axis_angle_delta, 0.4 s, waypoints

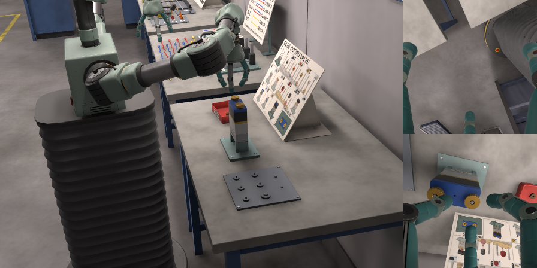R 479 -169 244, 0 0 -100, 39 92 0, 53, tips 0 -35 147, 31 16 146, -28 18 146. L 304 337 323, 0 0 -100, 0 -100 0, 142, tips 0 82 147, 71 -41 147, -71 -41 147. Base. Camera 21 -1684 864, 19 87 -45, 97 -25 -7

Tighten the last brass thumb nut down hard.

right position: -3.7 -2.2 3.8; rotation: 0.00 0.00 1.00 47.5; gripper: 5.9; thumb: 0.0 -0.3 0.0; index: 0.3 0.2 0.0; middle: -0.4 0.1 0.0
left position: 0.0 -0.1 0.0; rotation: 0.59 -0.81 -0.03 0.1
base: 0.0 0.1 0.0
